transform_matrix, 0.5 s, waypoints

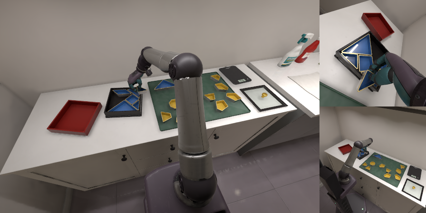R 623 137 96, 0 -11 -99, -4 99 -11, 0, tips 15 40 124, 23 53 126, 6 53 125, -10 41 58, -21 41 53. Base. Camera 17 136 652, 62 -15 -77, -23 -97 0
matrix: -0.999 -0.043 0.003 0.623 -0.043 0.993 -0.111 0.137 0.001 -0.111 -0.994 0.096; gripper: 0.000; thumb: 0.015 0.040 0.124; index: 0.023 0.053 0.126; middle: 0.006 0.053 0.125; ring: -0.010 0.041 0.058; little: -0.021 0.041 0.053
base: 0.000 0.000 0.000

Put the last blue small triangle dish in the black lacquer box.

matrix: -0.838 -0.543 0.059 0.635 -0.546 0.832 -0.098 0.237 0.004 -0.115 -0.993 0.093; thumb: 0.018 0.061 0.115; index: 0.021 0.042 0.121; middle: 0.005 0.042 0.119; ring: -0.010 0.042 0.056; little: -0.021 0.041 0.051
